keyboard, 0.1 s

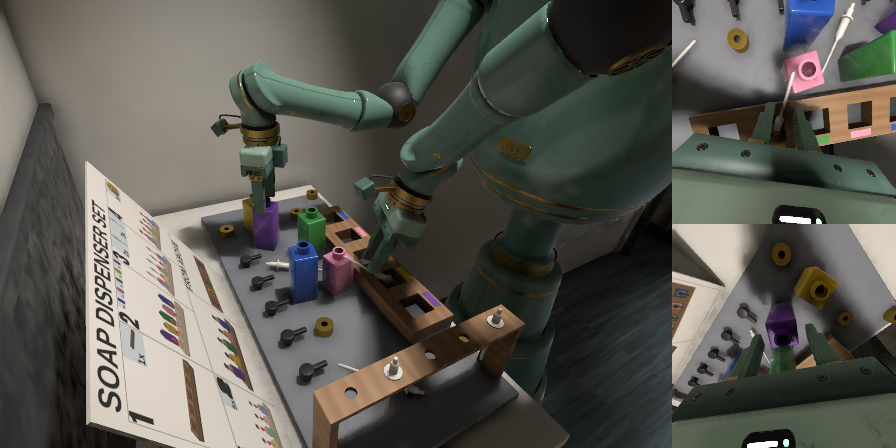R -124 370 657, 1 100 0, 12 0 99, 58. L 83 411 526, -34 94 -5, -13 0 99, 26. Base. Camera 493, 2 54 84, 100 -4 0

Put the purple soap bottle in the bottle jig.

R> f7 s1 L> a1 f5 s1
